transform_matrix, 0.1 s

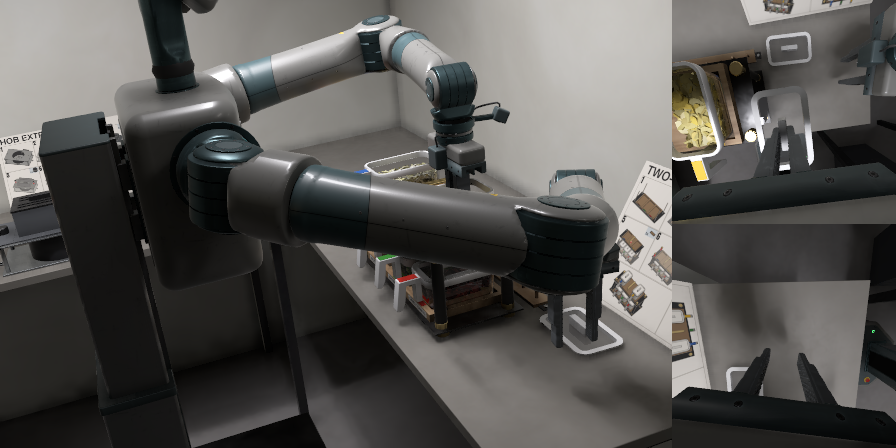R 594 -271 109, -1 0 -100, -99 17 1, 50. L 491 -79 264, 0 0 -100, 0 -100 0, 13. Base. Camera -51 -1194 820, 25 89 -39, 94 -32 -12
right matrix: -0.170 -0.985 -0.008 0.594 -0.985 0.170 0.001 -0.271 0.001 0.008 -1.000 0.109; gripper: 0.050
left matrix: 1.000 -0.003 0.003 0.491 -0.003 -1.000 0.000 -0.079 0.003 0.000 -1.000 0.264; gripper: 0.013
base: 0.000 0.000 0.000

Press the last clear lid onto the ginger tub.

right matrix: -0.118 -0.993 -0.001 0.642 -0.993 0.118 -0.003 -0.211 0.003 0.001 -1.000 0.092
left matrix: 1.000 -0.002 -0.002 0.499 -0.002 -1.000 0.003 -0.022 -0.002 -0.003 -1.000 0.314; gripper: 0.000
base: 0.000 0.000 -0.001
